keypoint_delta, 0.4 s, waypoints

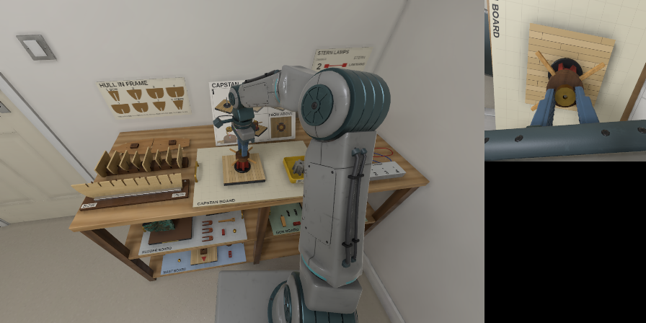R 1 487 549, 0 100 -1, -38 1 93, 28. Camera 614, 0 71 71, 100 0 0

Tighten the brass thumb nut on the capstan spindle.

R500501500460500507539500493
